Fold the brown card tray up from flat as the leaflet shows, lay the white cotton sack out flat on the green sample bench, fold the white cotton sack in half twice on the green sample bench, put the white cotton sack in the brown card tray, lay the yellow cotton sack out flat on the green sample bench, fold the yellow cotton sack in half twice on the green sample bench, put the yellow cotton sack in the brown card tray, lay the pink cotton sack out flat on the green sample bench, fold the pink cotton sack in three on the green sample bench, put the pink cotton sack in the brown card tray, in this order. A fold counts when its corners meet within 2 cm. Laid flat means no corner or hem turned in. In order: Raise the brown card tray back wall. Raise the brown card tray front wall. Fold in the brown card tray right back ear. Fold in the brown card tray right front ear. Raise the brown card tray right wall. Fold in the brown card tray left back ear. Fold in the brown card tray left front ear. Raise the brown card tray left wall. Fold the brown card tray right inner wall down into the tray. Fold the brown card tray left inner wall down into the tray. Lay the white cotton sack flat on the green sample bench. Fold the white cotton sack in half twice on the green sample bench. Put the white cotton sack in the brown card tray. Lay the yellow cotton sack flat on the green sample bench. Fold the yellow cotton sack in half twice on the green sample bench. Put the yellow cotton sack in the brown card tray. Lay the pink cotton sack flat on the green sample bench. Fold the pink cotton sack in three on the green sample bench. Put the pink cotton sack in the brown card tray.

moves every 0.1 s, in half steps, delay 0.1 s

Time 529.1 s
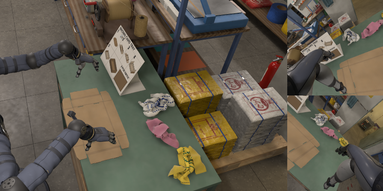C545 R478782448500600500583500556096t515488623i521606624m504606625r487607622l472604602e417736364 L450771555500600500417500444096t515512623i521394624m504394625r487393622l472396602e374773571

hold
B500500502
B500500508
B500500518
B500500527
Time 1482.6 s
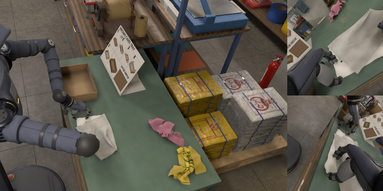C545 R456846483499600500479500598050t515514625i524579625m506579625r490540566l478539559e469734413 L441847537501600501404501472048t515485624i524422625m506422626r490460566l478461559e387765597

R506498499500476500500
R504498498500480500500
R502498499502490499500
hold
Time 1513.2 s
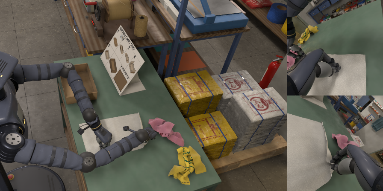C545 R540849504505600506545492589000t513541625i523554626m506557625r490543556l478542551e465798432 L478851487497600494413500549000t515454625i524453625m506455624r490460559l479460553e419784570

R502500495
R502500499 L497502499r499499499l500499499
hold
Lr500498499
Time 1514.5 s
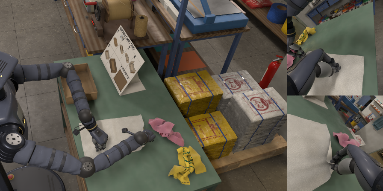C545 R537849501504600506546493589000t513541625i523554626m506557625r490543556l478542551e465799426 L472851485497600494413500550000t515454624i524453625m506455624r490457556l478458551e419784571

R490502494 L488502495
R494500496
R497500499
L498504501
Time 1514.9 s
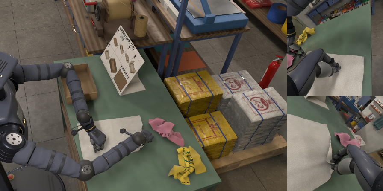C545 R535849499504600506546493589000t513541625i523554626m506557625r490543556l478542551e464800423 L470851484497600494413500550000t515454624i524453625m506455624r490457556l478458551e418785571

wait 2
R503500501t505522491i498490496m499491496r500500501l500500501
R506500499t504507496i500501498m500501498r500500503
R508498498t503487500i500514500m500512500r500498505l501499504
R510498497t502479500i500518500m500516500r500498506l501496506
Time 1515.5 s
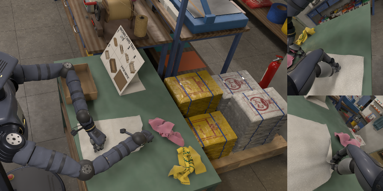C545 R535849500503600506545493589000t513541624i523555625m506558625r490543557l478542551e464800423 L470851484497600494413500550000t515454624i524453625m506455624r490457556l478458551e418785571

R511500499t500476501i500518501m500515501l501498507
R511500499t500487500i500509500m500507500l500499504
R511500499t500496500m500502500r500500502
R513500498r500500502l500500501 L501502502500500500500
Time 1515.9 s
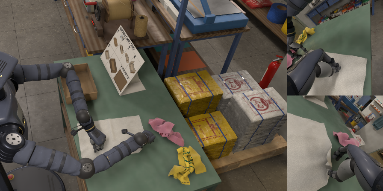C545 R537849499503600506545493589041t515519625i524574625m506575625r490541563l479539558e465800425 L470851484497600494413500550000t515454625i524453625m506455624r490457556l478458551e418785571

R519498497r500500502
R525496496
R527492495r500499501
R524486494498498501500
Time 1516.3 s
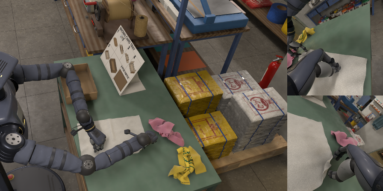C545 R541849498503600506545493589041t515519625i524575625m506575625r490541565l478539559e465798429 L470851484497600494414500550000t515454625i524453625m506455624r490457556l478458551e418785571

R514464493495492503500r500499501
R503444492493486504500
R494442492492486502500
R494456492492490502500
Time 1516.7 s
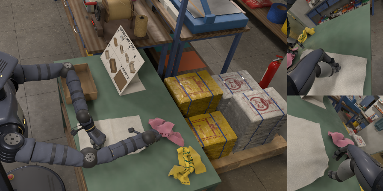C545 R544841497501600503540497591041t515519625i523575625m506575625r490540566l478539559e467791434 L470851484497600494414500550000t515454625i524453625m506455624r490457556l478458551e418785571

R497476495
R498492501499498503500
R500500500
R500500500500500500500
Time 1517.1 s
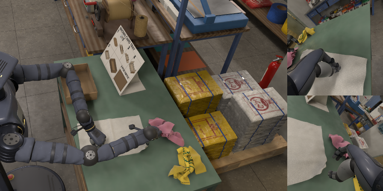C545 R543835496500600500536500593041t515519625i523575625m506575625r490540566l478539559e468787435 L470851484497600494414500550000t515454625i524453625m506455624r490457556l478458551e418785571

hold
hold
R498502501t500505500i500496500m500496500 L506484508
R496504502500502500500t500506500 L516468519499502498500
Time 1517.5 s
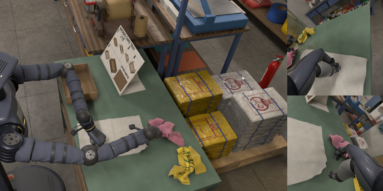C545 R543835496500600500536500593041t515519625i523575625m506575625r490540566l478539559e468787434 L470851484497600494414500550000t515454625i524453625m506455624r490457556l478458551e418785571

R485508505504506498500i500495500m500496500 L538464535499506494500e493470522
R472512507507512496500t500505500i500496500m500496500 L556474552497508490500e491474522
R462518508509516495500t500505500i500496500m500496500 L570486563496510488500e488484524
R457520513509518495500t500505500i500496500m500496500 L577494566497510486500t500502500i500496501m501495501r500501502l501501502e488496520
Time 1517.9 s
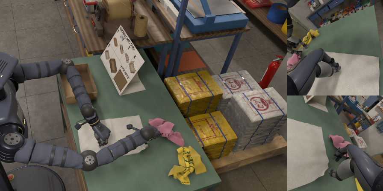C545 R540837497502600502540497591029t515525625i523569625m506570625r490540566l478539559e467792428 L478845491500600493416504553000t515454625i524453625m506455624r490457556l478458551e417780575

R455522514511518495500t500505500i500496500m500496500 L578498570496510484500r500502505l501502504e491502513
R457522513511516495500t500505500i500496500m500496500 L575502567497512486500i499498500r500502507l501502506
R463524512508512498500t500505500i500495500m500496500e477546478 L561508554498510487500t500490496i497506498m500502499
R475526508506508499500t500505500i500495500m500496500e469570505 L544514538497506490500t501478490i496512495m499508495r500500502l500500501
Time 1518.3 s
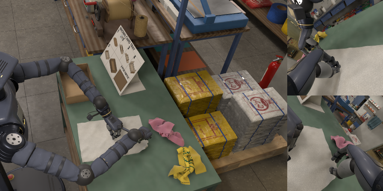C545 R531841500507599509552489585018t515531625i523564625m506564625r490540566l478539559e464799415 L495844505510599490421514560000t516456625i525448626m506452625r490459561l479460555e415780578

R488532504504506498500t500505500i500495500m500496500e472560512 L522526520t502477489i496513494m499509494r500500498l500499498
R497534499t500505500i500495500m500496500e484532508 L506530508t501483492i497511495m499506496
R499526498t500505500i500495500m500496500 L500526500m498505497
R500520500t500505500i500495500m500495500 L499518498t501481491i497512495m498506497
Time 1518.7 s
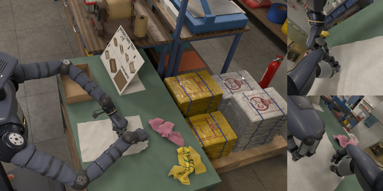C545 R528848501508599511556486582006t515537625i524558625m506559625r490540566l478539559e459811416 L501849511513598488423518562000t517454624i524448626m507453623r490459561l479460555e415785577

R498510501t499504500i500495500m500495500 L499510498t502473486i495516493m498510494r499499499l500500499
Rt499506500i500495500m500495500 Lt505460476i491525488m498519489r499499498l500499498
R500500500i500494499m500495500 Lm497519489r500499497
Rt500505499i500494499m500495500 Ll500499498
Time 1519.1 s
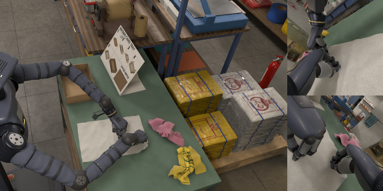C545 R527850501508599511556486582000t515542625i524553626m506554625r490540566l478539559e458812416 L501851511514598488423518562000t517452623i525449626m506455623r490458560l478459554e415786577

Rm500494500 Lr500499498l500499498
Rt501509498i499497499m500497499 Lr500499498
Rt503526490i496490496m499489494r500501498l501500499 Lm498511492
R505502497t505542479i493483492m498482488r500500497l501500497
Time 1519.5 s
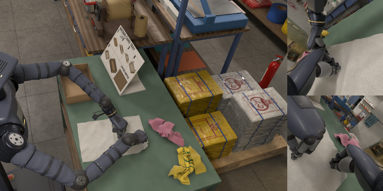C545 R528850501508599511556486582000t515542626i524549625m506551627r490540566l478539559e458811416 L501851510514598489423518562000t515448622i524452625m505462620r490457557l478458552e415787577

R512502496t507548471i492478488m497479485r500500497
R519500493t507546472i492479489r500500497l501500497
R525500492r500500497l501500498
R528502488t507542473r500500497l500500498
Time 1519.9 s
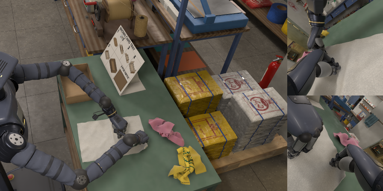C545 R530851500508599511555486582000t515549624i524547625m506549625r490540563l479539556e459811417 L501851510514598489423518562000t515448622i524452625m505462620r490457556l478458551e415786577

R528502488r500500497l500500498
R529502490500500500500l500500498
R527502491r500501497l500501498
R526502489l500501498
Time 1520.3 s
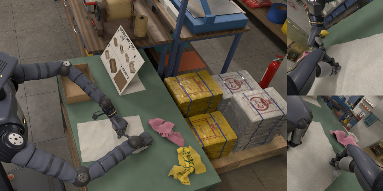C545 R535851498508599511555486582000t515549624i524548625m506549625r490540560l479539554e460809420 L501851510514598489423518562000t515448622i524452625m505462620r490457556l478458551e415786577

R528502488
R529502487m498481487r500501499l500501499
R528502488
R528502488r499501499l500501499
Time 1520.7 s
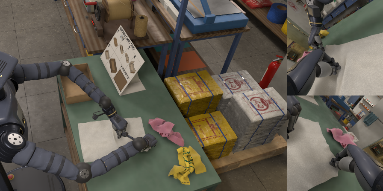C545 R542851495508599511555486582000t515549624i524548625m506549624r490541557l478541552e462807424 L501851510514598489423518562000t515448622i524452625m505462620r490457556l478458551e415786577

R529504487r499501499
R529502487
R528502488r500501499
R529502490
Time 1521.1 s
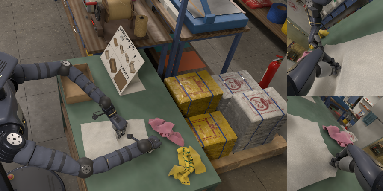C545 R547851493508599512555486582000t515549624i524548625m506549624r490542556l478542551e463803428 L501851510514598489423518562000t515448622i524452625m505462620r490457556l478458551e415786577

R529502490r500501500
R524502490
R517502494
R509502495
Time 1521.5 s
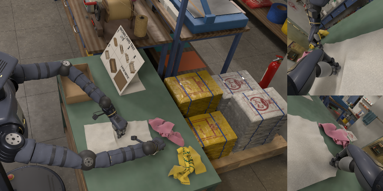C545 R552851491508599512555486582000t515550624i524548625m506549624r490543556l478542551e465797435 L501851510514598489423518562000t515448622i524452625m505462620r490457556l478458551e415786577

R505502497
hold
hold
hold
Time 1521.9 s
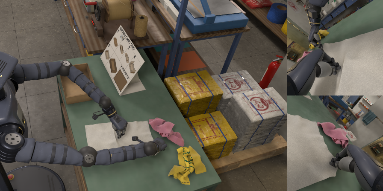C545 R554851490508599511555486582000t515550624i524548625m506549624r490543556l478542551e466795438 L501851510514598489423518562000t515448622i524452625m505462620r490457556l478458551e415786577

R500484500
R498466501
R488452504497494504500
R477446507494488505500
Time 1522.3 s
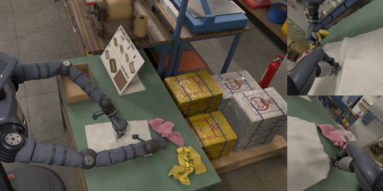C545 R554847490508599511555486582000t515550624i524548625m506549624r490543556l478542551e466796435 L501851510514598489423518562000t515448622i524453625m505462620r490457556l478458551e415786577

R464448514488484506500
R455458514486480507500t500494501i499503501m501502501r500499501l501500502
R460470514488482508500r500498505l501498504
R472480507492488506500r500498507l501498506
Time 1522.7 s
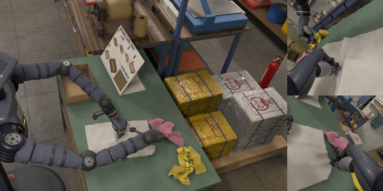C545 R545836492502600503544496590000t515547624i524550626m506551626r490542557l478541552e467793431 L501851511514598489423518562000t515448622i524453625m505462620r490457556l478458551e415786577

R485490505496494505500t501505498i499497499m500496498r500499506
Rt501510496i499495498m499494497r500500502
hold
Rt501511495i498494497m499493496r500500499l500500499
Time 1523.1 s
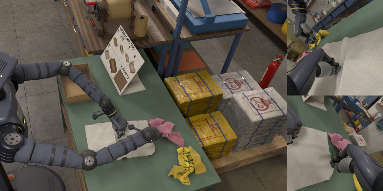C545 R542834493500600500541500591000t515546624i524550626m506551625r490541563l479540557e467792431 L501851510514598489423518562000t515448622i524453625m505462620r490457556l478458551e415786577

Rt502518491i497490495m499490494r500500498
Rt503524488i496488494m499487493l500501498
Rt505532482i494484492m499483490r500501497l500501498
Rt505533480i494484492m499483489l501501498
Rt504526486i495487494m499486492r500501497l500501498
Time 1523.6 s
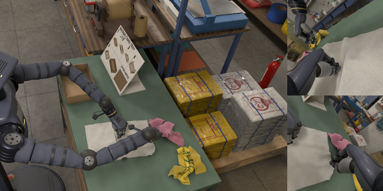C545 R543834493500600500541500591000t515549623i525548624m505549625r490541561l478540555e467792431 L501851510514598489423518562000t515448622i524453625m505462620r490457556l478458551e415786577

Rt503521489i495490495m499488493
Ri497488494r500500499
Rt504520489i499487494m499489493
Rt503518491i498488495m498490495
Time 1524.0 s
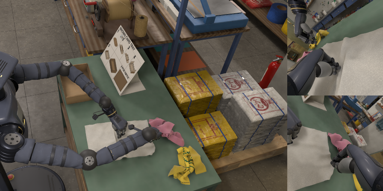C545 R543834493500600500541500591000t515549623i522551625m507549625r490542558l478541553e467792431 L501851510514598489423518562000t515448622i524453625m505462620r490457556l478458551e415786577

Rt503520490i496488495m498489494r500500501l501499501
Rt506529483i496484492m500484491r499500500l501500500
Rt505526485i497485492m500486491r500500499
Rt503515493i499490496m499491496r500500499
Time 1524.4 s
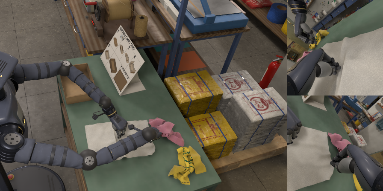C545 R543834493500600500541500591000t515550622i522550625m507549625r490542559l479541553e467792431 L501851510514598489423518562000t515448622i524453625m505462620r490457556l478458551e415786577

Rt503517491i497490495m499490494r500500501
Rt502516492i497491496m499491495r500500501
Rt500509496i497494497m498494497r500500501l500499501
Rt501513494i497491496m498493496r500500501
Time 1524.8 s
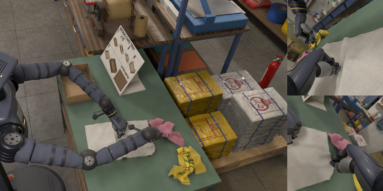C545 R543834493500600500541500591000t516550622i524550625m508549625r490542559l479541553e467792431 L501851510514598489423518562000t515448622i524453625m505462620r490457556l478458551e415786577

Rt501514493m498492495l500499501
Rt503520489i496488494m498489493
Rt503522488i495487494m498488493
Rt502521489i495488495r500500499l500501499
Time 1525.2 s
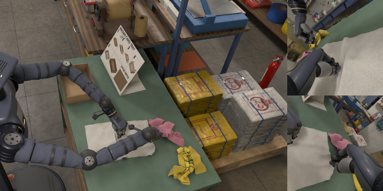C545 R543834493500600500541500591000t517550622i525549625m508549624r490542560l478540554e467792431 L501851510514598489423518562000t515448622i524453625m505462620r490457556l478458551e415786577

Rt501519490i496489495m497489494
Rt502518491
Rl501500500
Rt504524486i495486493m500487492
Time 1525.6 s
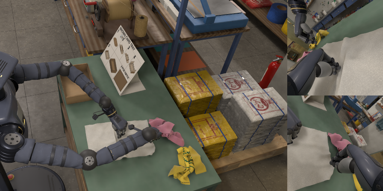C545 R543834493500600500541500591000t515551622i524549625m505548624r490542559l478541553e467792431 L501851510514598489423518562000t515448622i524453625m505462620r490457556l478458551e415786577

Rt504526485i495486493m500487492
Rt504525485m500487492r500501499l500500499
Rt503521487i494489494m500489493
Rt502515491i494490495m500495497
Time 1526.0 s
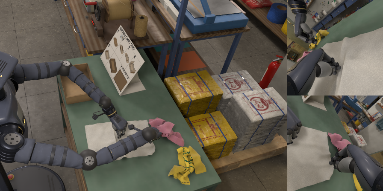C545 R543834493500600500541500591000t516556620i525547624m505542620r490542558l479541553e467792431 L501851510514598489423518562000t515448622i524453625m505462620r490457556l478458551e415786577

Rt503518489i494489495m500494497
Rt505525483i494484492m499491494
Rt506526481i495482490m499491494r500500499l500501499
Rt504518489i495489494m500495497
